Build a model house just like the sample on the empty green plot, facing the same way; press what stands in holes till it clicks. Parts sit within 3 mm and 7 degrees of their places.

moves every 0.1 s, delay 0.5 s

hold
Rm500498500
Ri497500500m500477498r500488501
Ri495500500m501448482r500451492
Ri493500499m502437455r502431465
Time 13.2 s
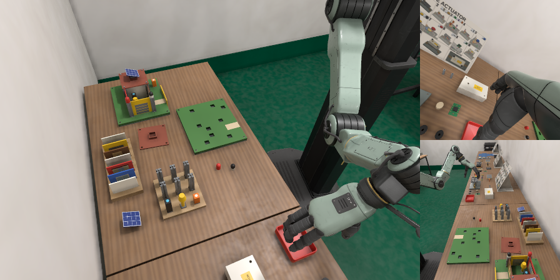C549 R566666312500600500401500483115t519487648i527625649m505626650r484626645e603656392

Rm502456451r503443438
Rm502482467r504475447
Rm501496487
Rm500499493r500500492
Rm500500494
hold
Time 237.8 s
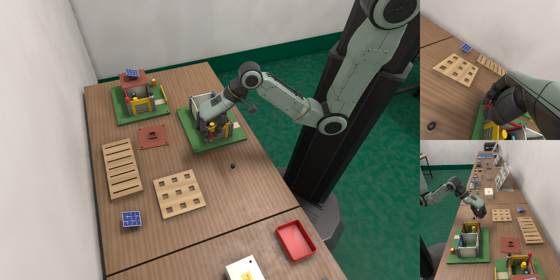C549 R502690424499600499402499483008t520543649i531569649m508570650r487552567e604674425

hold
hold
hold
R501501499503500499500
R502501498506500499500
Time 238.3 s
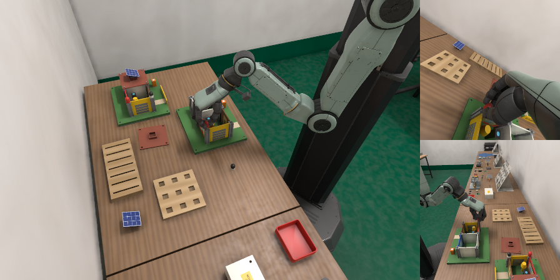C549 R499688432499600499402499483007t520543649i531569650m509571650r487552568e601674426

R501501498504500499500
hold
R500502501
R500502501
R500504500
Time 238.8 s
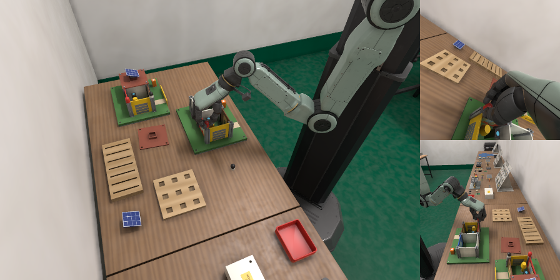C549 R499688432500600503402500483007t520543649i531569650m509571650r487552568e601674426

R500506499
R501506500
R500505500
R500503500
hold
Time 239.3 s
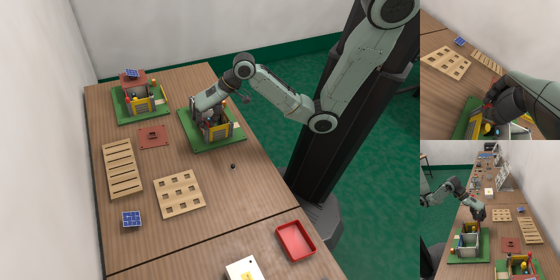C549 R499689432501600505402502483007t520543649i531569650m509571650r487552568e601674426

R500501500
hold
Rt500510497i499496499m499494498
Rt500503499i500499500m500498499
Rt500499500i500501500m500501500
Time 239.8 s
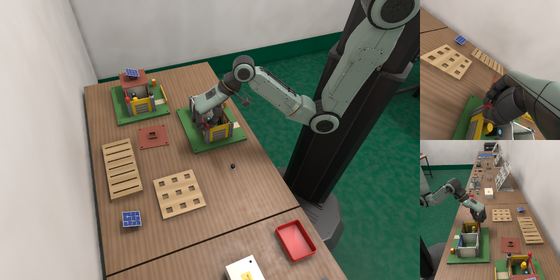C549 R499692432501600505402502483007t520543649i531569650m509571650r487552568e602674426

hold
Ri500501500m500501500
Rt500499500i500501500m500501500
Rt500497500i500503500m500503500
Rt500492500i500508500m500507500r500498503
Rt500491500i500511500m500510500r500497507
Ri500507500m500505499r500497508
Rt500498499i500502500r500499507
Rm500499500r500500505
R500498500r500500503
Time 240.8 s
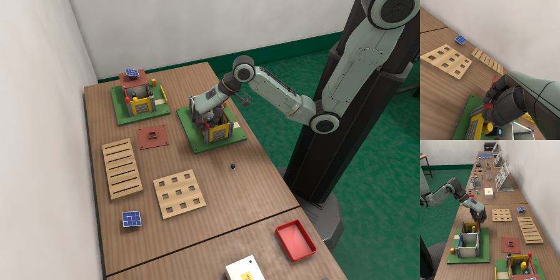C549 R499692432501600505402502483015t520540649i531572650m508574650r487552568e603674426

R500492500
R501485499
R506481493r500500501
R512482486500498500500
R515492481500492500500
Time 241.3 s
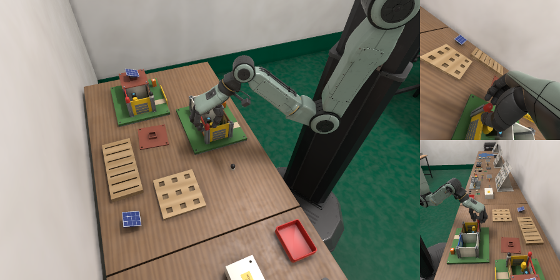C549 R499692432501600505402502483029t520533648i531580650m508581650r487549578e602674426

R517503480499486499500
R517510480498483499500
R515511482498484499500
R512510485498487499500
R509508488499490499500
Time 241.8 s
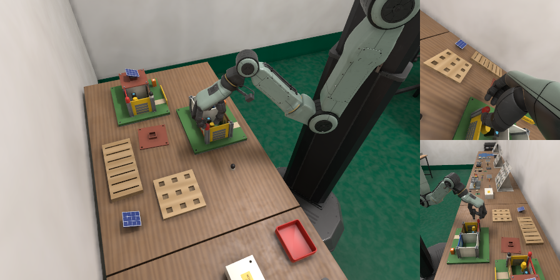C549 R503684427500600505403501478029t520533648i531580650m508580650r487549580e603674425

R508508490499491500500
R509509490499490500500
R512511487498487500500
R514513483498484499500
R515515482498483499500
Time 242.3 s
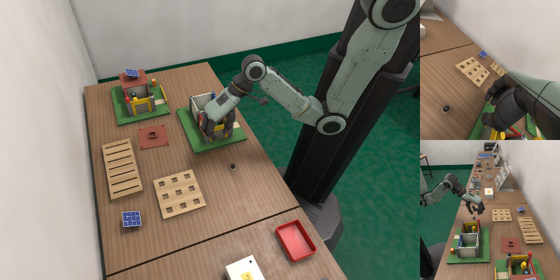C549 R511689418500600503411502454029t520533648i531580650m508580650r487549580e609674425

R514517482498484500500
R514520483499489500500
R514522484499495500500
R509520489
R504516495
